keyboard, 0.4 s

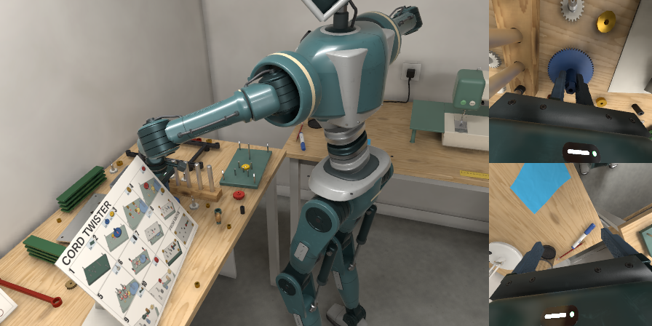R 273 719 1469, 0 100 0, -68 0 -73, 110. L -333 835 1082, 0 100 0, -37 0 -93, 19. Base. Camera 869, -4 55 83, 100 7 0

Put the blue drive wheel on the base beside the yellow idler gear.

L> d1 r21 x5
